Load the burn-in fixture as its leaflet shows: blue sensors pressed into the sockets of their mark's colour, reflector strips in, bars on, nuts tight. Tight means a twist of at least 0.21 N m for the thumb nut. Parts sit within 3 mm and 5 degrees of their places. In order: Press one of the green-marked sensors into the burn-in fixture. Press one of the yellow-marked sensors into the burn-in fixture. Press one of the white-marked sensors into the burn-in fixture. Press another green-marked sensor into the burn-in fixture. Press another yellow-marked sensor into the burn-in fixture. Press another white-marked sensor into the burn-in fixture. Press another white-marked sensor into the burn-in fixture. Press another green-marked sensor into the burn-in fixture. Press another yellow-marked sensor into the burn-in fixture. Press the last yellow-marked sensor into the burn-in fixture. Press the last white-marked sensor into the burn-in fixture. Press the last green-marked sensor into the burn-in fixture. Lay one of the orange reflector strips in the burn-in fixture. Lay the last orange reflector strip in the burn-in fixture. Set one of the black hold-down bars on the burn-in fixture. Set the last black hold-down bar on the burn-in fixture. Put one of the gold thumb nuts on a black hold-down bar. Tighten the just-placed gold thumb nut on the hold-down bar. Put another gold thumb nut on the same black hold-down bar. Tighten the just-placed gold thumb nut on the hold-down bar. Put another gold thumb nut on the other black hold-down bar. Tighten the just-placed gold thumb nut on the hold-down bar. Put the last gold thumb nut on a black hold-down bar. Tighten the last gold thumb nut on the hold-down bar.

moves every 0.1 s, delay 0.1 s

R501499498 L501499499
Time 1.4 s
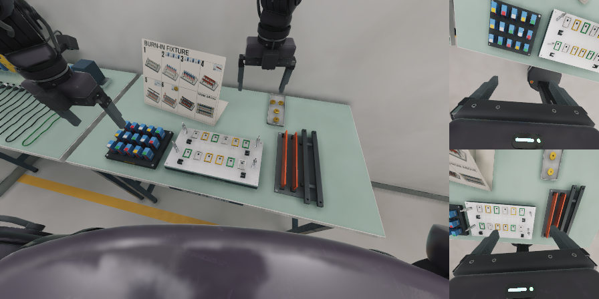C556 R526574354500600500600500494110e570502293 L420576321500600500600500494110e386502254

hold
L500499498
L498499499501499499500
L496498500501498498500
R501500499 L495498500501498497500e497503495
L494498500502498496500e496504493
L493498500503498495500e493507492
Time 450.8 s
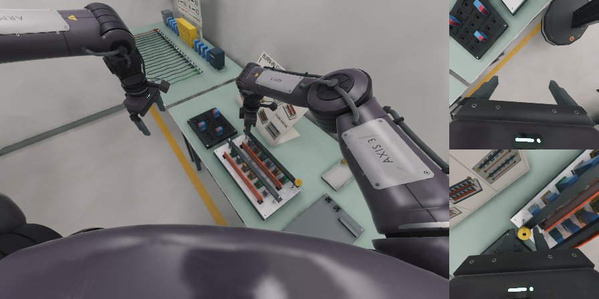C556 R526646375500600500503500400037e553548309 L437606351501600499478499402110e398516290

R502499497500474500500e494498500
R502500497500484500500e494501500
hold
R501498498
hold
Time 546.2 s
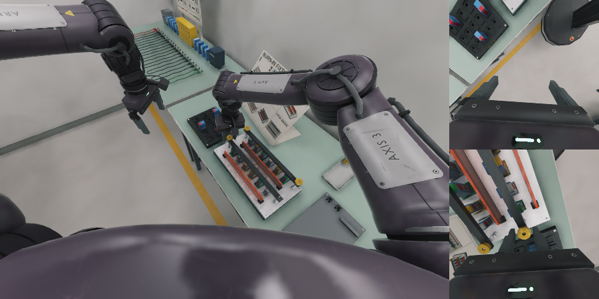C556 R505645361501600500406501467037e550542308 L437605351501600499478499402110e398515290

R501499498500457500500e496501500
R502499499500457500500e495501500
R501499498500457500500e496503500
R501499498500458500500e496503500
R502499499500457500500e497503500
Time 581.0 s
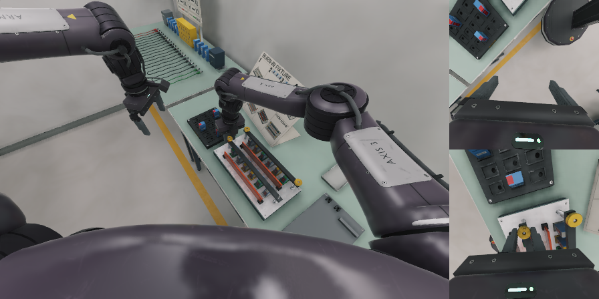C556 R505646361501600500589499545027e553554309 L437606351501600499478499402110e398516290

hold
hold
R501499498500500500515
hold
hold
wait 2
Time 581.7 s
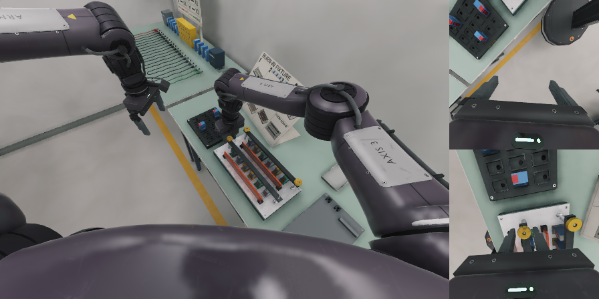C556 R505646361501600501587499549042e553553309 L437606351501600499478499402110e398516290

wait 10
R501499498500499500500
R502499498500498500500
hold
R501499498
hold
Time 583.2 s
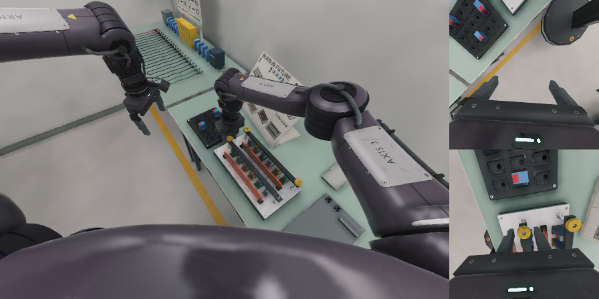C556 R505646360501600500586499550042e553553309 L437606351501600499478499402110e398516290

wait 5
R501499498500499500492
hold
hold
hold
hold
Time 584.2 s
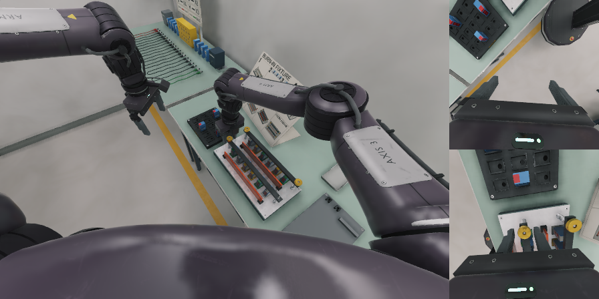C556 R505646360501600500586499551034e553553309 L437606351501600499478499402110e398516290

R502499498501500500492
hold
R501499498500500501492
hold
R501499498500501500492
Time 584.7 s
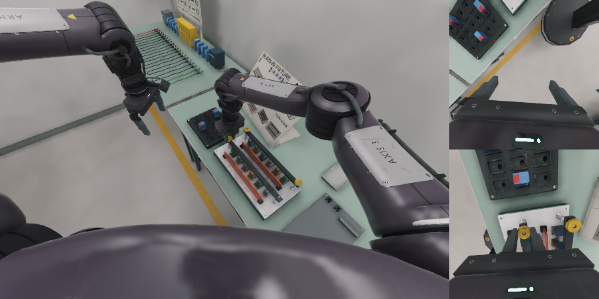C556 R506646360501600501586499551027e554553309 L437606351501600499478499402110e398516290

hold
hold
R501499498500500500500
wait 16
R501499498500502500500
R501499498500506500500
R501499498500510500500
R501499498500498500500
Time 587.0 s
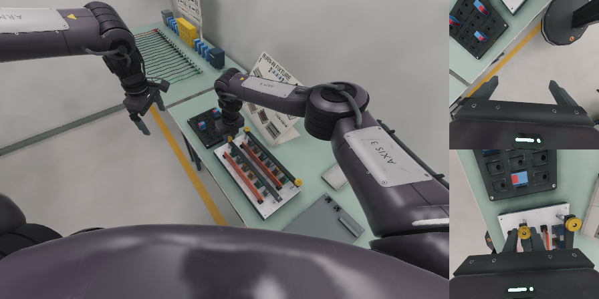C556 R505646361501600501588499547027e553553309 L437606351501600499478499402110e398516290

hold
hold
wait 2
R501499498500499500515
hold
hold
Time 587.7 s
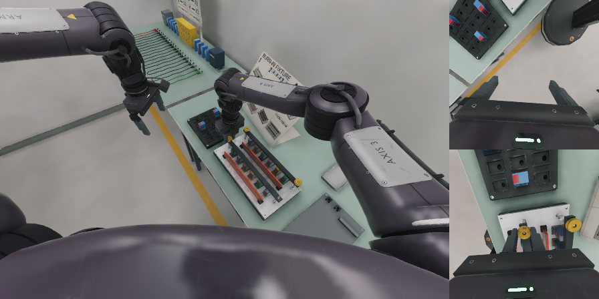C556 R505646361501600501586499550027e553553309 L437606351501600499478499402110e398516290

hold
hold
hold
hold
hold
hold
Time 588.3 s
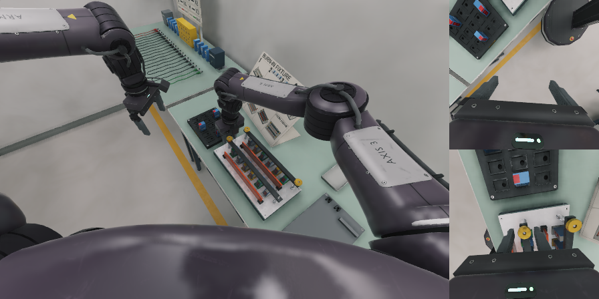C556 R505646361501600500586499551042e553553309 L437606351501600499478499402110e398516290

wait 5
R501496498500497500500
R501493499500494500500e497492500
R502488499500490500500e498486501 Le503501503
R502483498500486500500e500485500
R503478497500484501500 Le503497505
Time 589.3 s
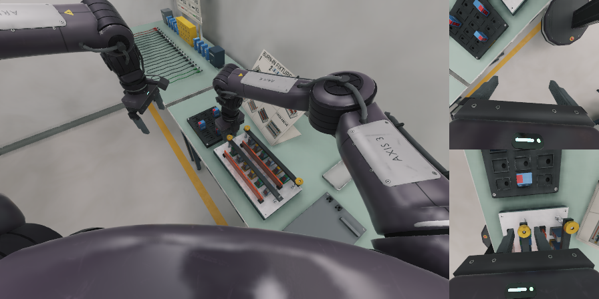C556 R505642361501600500581499559042e553548309 L437604351501600499478499402110e398515290

R507478495500482500500e507486500
R516479493501482500500e517487499
R526488488500482500500e527489498 Le502502504
R532491487499482500500
R533496486500481500500
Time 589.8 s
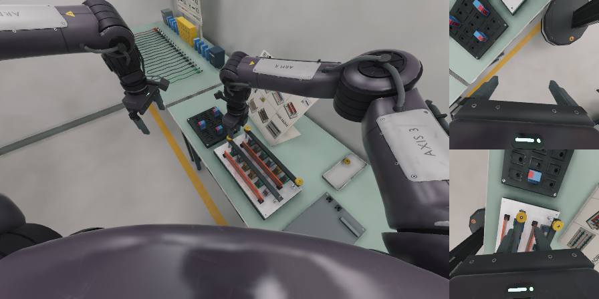C556 R512632358500600501557499582042e563540308 L437605351501600499478499402110e398515290

R534501484500481500500
R534499485500482500500
R533498485499482500500
R533499485499482500500
R533499486500482500500e525491488
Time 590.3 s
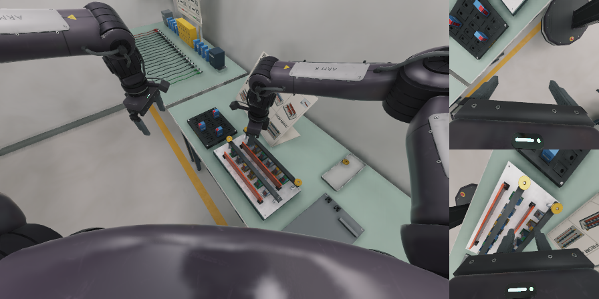C556 R530632351500600501524499597042e582536304 L437606351501600499478499402110e397516290

R533498487500482500500
R533498487500482500500
R534499486500482500500
R534499486500482500500
R534499487500482500503
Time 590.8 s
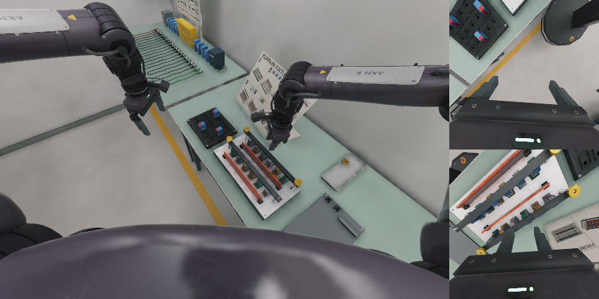C556 R548632344499600501489499599042e597532295 L437606351501600499478499402110e397516291

R534499489499481500500
R534500490499481500500
R535501490500482500500
R536501492500482500496e517504483
R535501494500482500500
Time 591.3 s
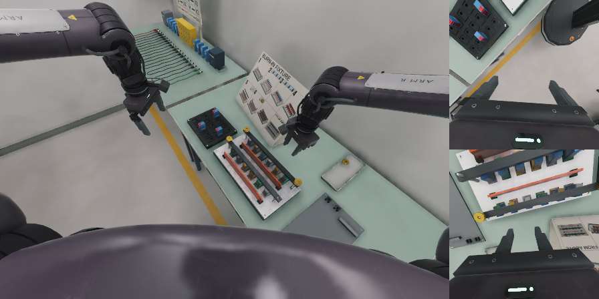C556 R567632339499600500455500589045e609531285 L437606351501600499478499402110e397516291

R534502494500482499495
R534501496500481499506e512507488
R534502497500481500500e512512488
R535504499500482500500e509508490
R535504500500482499500
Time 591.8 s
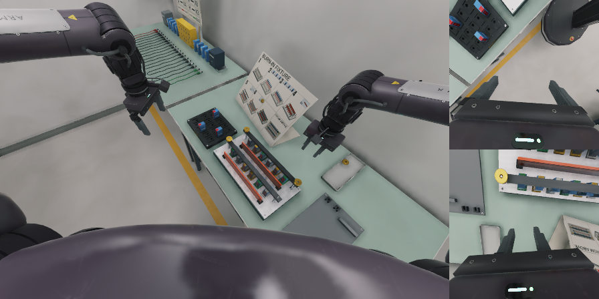C556 R586634337499600500426500568040e618534276 L437606351500600499478499402110e397516291

R534502502500481500500
R533502503501481500500e503507496
R534503502501482500500e503508497
R534503502500482499500e501507500
R534504504500481499500e499507504
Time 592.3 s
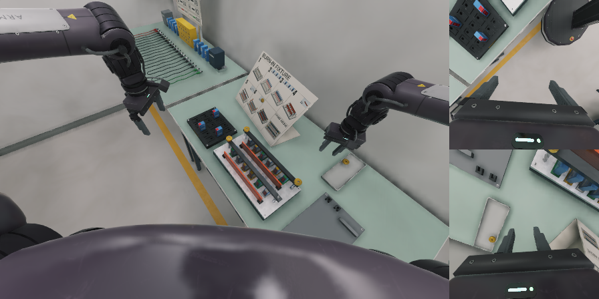C556 R605636338499600499408499538040e621537271 L437606351500600499478499402110e397516291

R534505504500481500500e498507505
R534504505500482500500e497507507
R533504505500482499500e495507510
R532504504501481499500
R532504504501481500500
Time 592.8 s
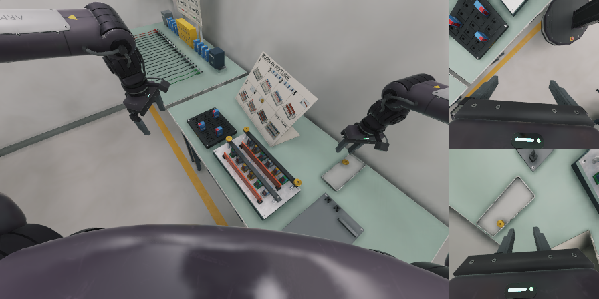C556 R624639341500600499400500503040e620541273 L437606351500600499478499402110e397516291

R532506504500482500500e491511516
R531510504500482499500e489517518
R526518502500481499500e488520519
R520524502500481500500e485523520
R512526501501483500500e485524517 Le503500503
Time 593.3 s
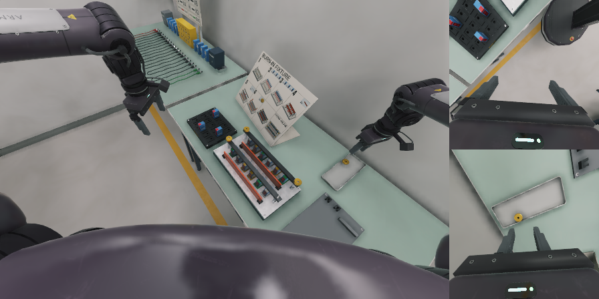C556 R642645344500600499405500468040e616546279 L437606351500600499478499402110e397516291

R506524500501485499500
R503522497500489499500
R500520497500492500500
R499514499501496500500
R499510498
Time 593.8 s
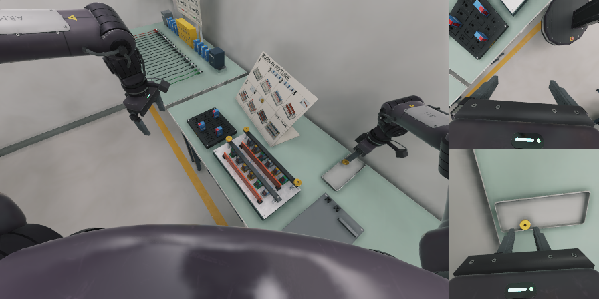C556 R646659344500600499416500445040e610557285 L437606351500600499478499402110e397516291

R498506498
R499503498
R499501498
hold
hold
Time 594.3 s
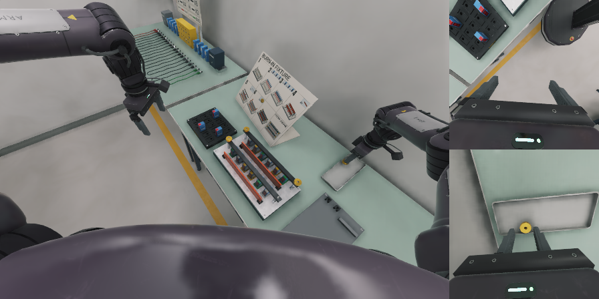C556 R646663345500600500417500444040e609560286 L437606351500600499478499402110e397516291

hold
hold
R497498497
R496497497
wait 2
R498499498
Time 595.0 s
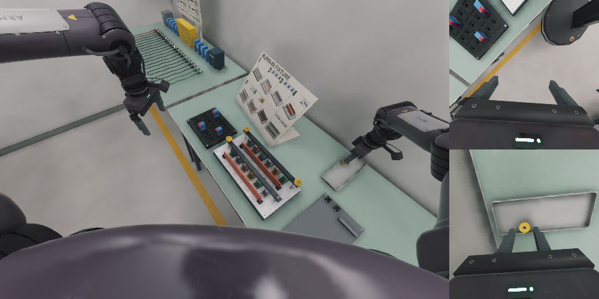C556 R646662344500600500417500444040e610559285 L437606351500600499478499402110e397516291

hold
R498499498
R498500498
R498502498
R498505498
R499508497
R499509497500499500500
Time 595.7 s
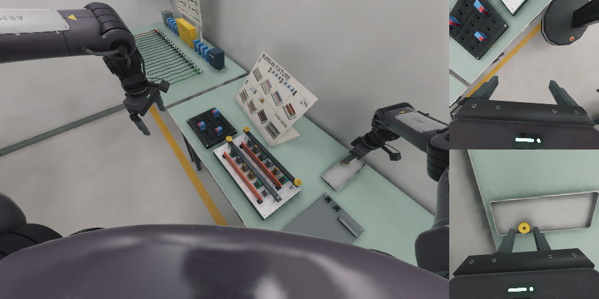C556 R645664345500600500417500444040e609560286 L437606351500600499478499402110e397516291

R498509497
R498507498
R499505497
R498502498
R498501498
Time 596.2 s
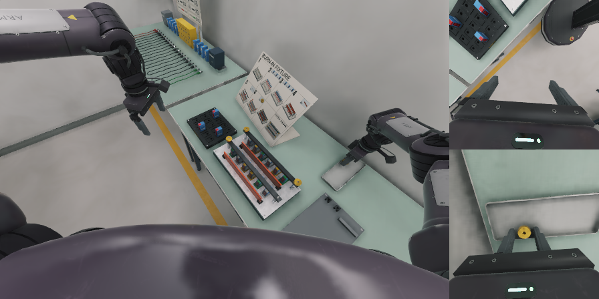C556 R645669344500600500417500444040e606565287 L437606351500600499478499402110e397516291

hold
R498499497
hold
hold
R498498498501500499496
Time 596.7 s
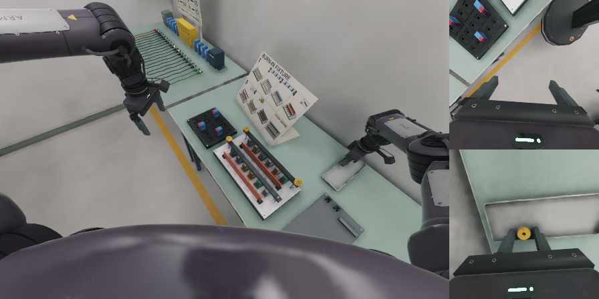C556 R645670344500600500417500444040e606565287 L437606351500600499478499402110e397516291

hold
R499498497500500500500
hold
R498499498500500500496
hold
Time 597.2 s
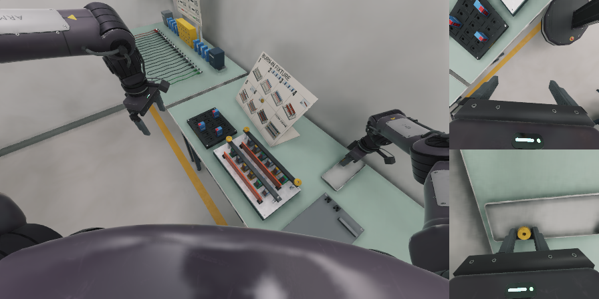C556 R645670344501600500417501444036e606565287 L437606351500600499478499402110e397516291

R498498498500500500496
hold
R498498497500500500496
hold
hold
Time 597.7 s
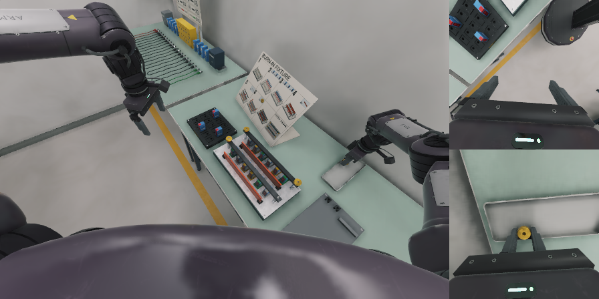C556 R645670344500600500417500444028e606565287 L437606351500600499478499402110e397516291

hold
R499495498500500500506
R499491498
R498486497
R499481497
R499476498
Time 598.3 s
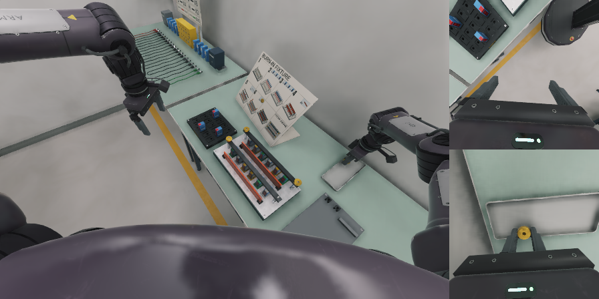C556 R645667344501600500418500443027e608562286 L437606351500600499478499402110e397516291

R498472498
R497466497
R495463496
R491462495
R487464493
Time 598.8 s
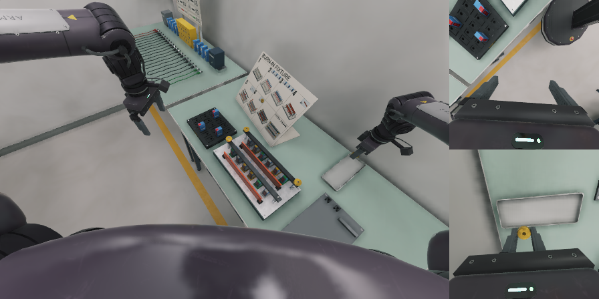C556 R645651344500600500417501443027e615550280 L437606351500600499478499402110e397516291

R481468489
R475473485
R470479483500497500500
R467485482500494500500
R465491482500490500500
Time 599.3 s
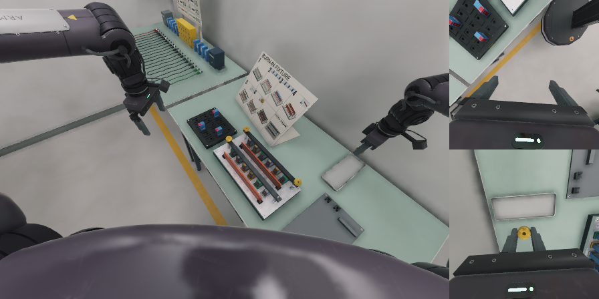C556 R634635338501600500419501442027e623541268 L437606351500600499478499402110e397516291

R465496482499487501500
R465497481499485501500
R465497481500484500500
R464497482500483500500
R464497481500483501500
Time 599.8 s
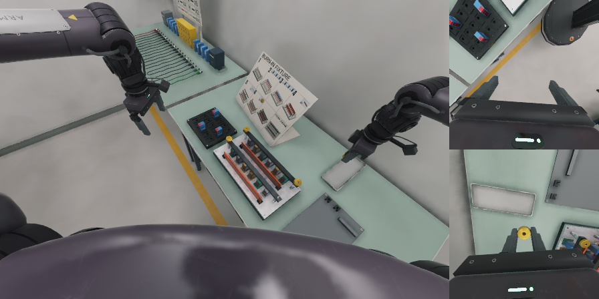C556 R615632328501600500436501423027e627541258 L437606351500600499478499402110e397516291

R465498481500483501500
R466498481500483500500
R465497482500483500500e499496502
R464496482500483500500e498494505
R464497482499483500500
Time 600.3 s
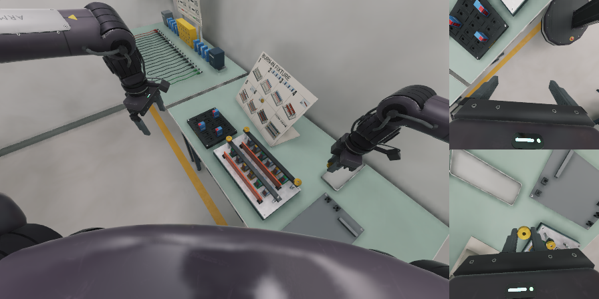C556 R596631318500600501464501407027e628541255 L437606351500600499478499402110e397516291

R465499481499483500500
R465500481500482501500
R465500482500482501500
R466499482500483500500
R466498481500483500500
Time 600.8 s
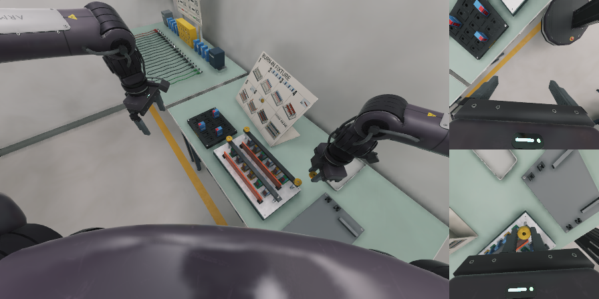C556 R576631309500600501498501400027e627540260 L437606351500600499478499402110e397516291

R466497481500483501500
R467497482500483501500e488492522
R470498484500485500500
R473499486500487500500
R477501487500489500500
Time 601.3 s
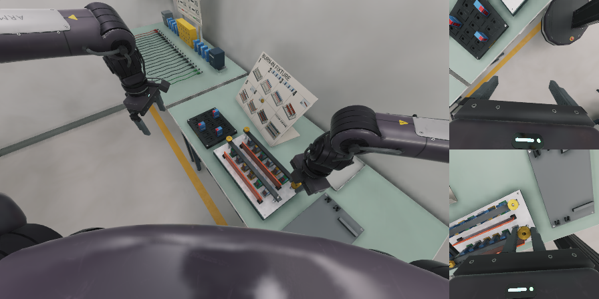C556 R557630298500600501531501405027e620537273 L437606351500600499478499402110e397516291

R481503490500492500500
R487507492
R493509495500499501500
R497507497
R499504498
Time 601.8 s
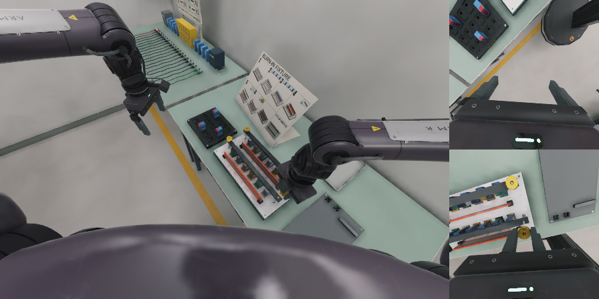C556 R550633294500600501541501409027e616537279 L437606351500600499478499402110e398516291

hold
hold
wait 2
R501499499
R502500500
hold
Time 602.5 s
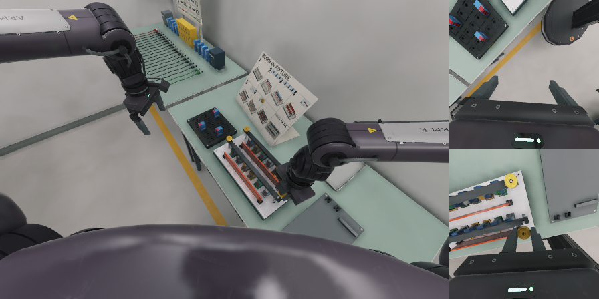C556 R549634294499600501541501409027e616538279 L437606351501600499478499402110e397516291

hold
R500500499
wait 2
R500501499
R501503499
R501506499
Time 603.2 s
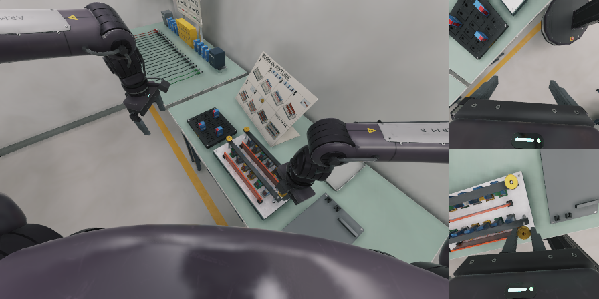C556 R550635295499600501541501409027e616538279 L437606351500600499478499402110e397516291

R500508499
R500510499
R500511499
R500510499
R500508499
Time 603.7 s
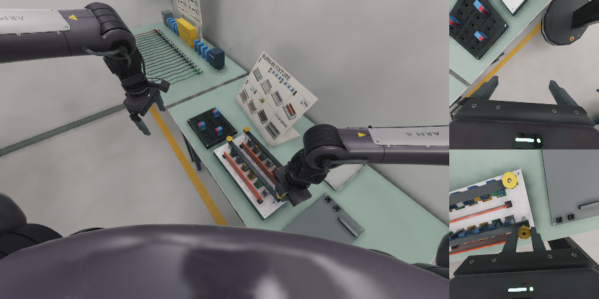C556 R550641295499600500541501409027e615541280 L437606351500600499478499402110e397516291

R500505499
R500502499
hold
R501500499
hold
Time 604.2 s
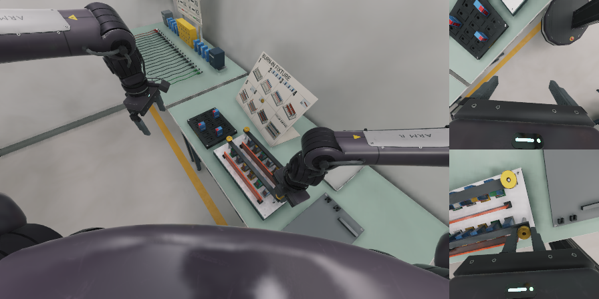C556 R550643295499600501541501409027e615542281 L437606351500600499478499402110e397516291

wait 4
R500500500
R500501500
hold
R500501499
hold
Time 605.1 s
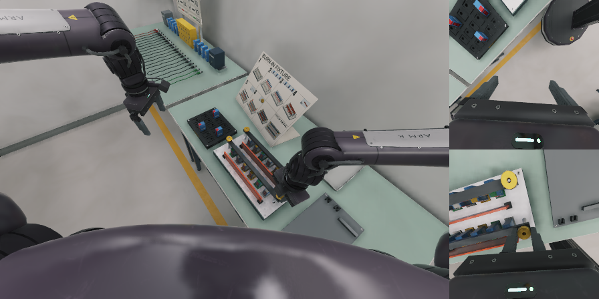C556 R550643295499600501541501409027e615543281 L437606351500600499478499402110e397516291

R500501498
hold
R500501499
hold
R500501500
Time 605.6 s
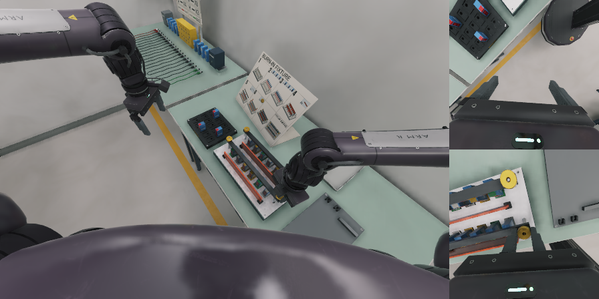C556 R550644295499600501541501409027e615543281 L437606351500600499478499402110e397516291

R500502499
R500502499
R500501499
R500501499
R500501499
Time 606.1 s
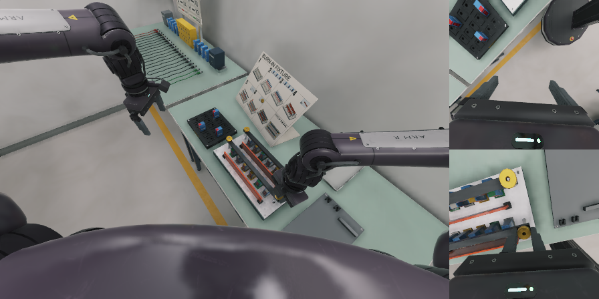C556 R550645295499600500541501409027e615544282 L437606351500600499478499402110e397516291

hold
R500500500
R500501500
hold
R500499500
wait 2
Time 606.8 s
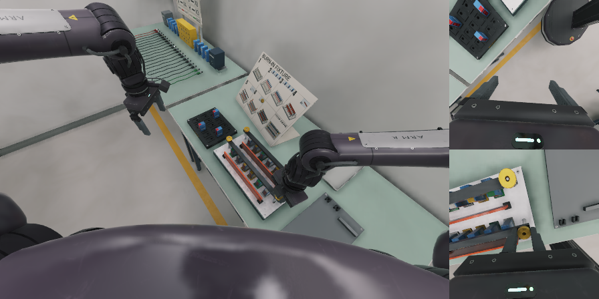C556 R550646295499600500541501409027e615544282 L437606352500600499478499402110e397516291

hold
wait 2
R500499500500508500507
R500500500500518500500
R500499500500529500500
R500499500501538500500
